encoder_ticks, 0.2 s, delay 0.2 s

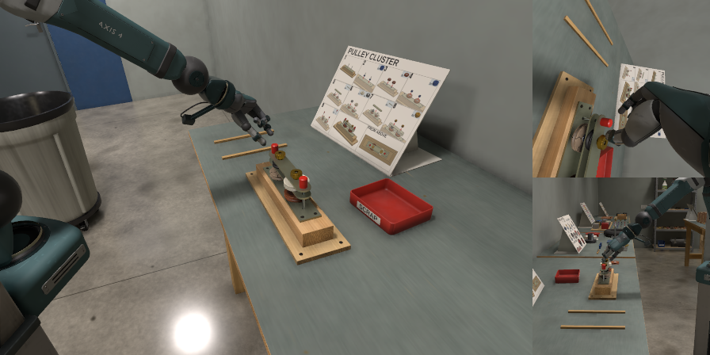R joints 46 12 117 1 -51, 443 -417 157, -8 -60 -80, 99 -12 0, 24, tips 15 20 124, 15 74 125, 6 44 75. Torso joints 580. Base. Camera -321 -594 505, 84 20 -51, 19 -98 -7
2569,2186,3377,2056,1464,24,15,20,124,15,74,125,6,44,75,580,0,0,2048

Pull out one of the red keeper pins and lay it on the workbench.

2559,2190,3399,2008,1431,25,15,19,125,15,74,125,6,44,75,580,0,0,2048
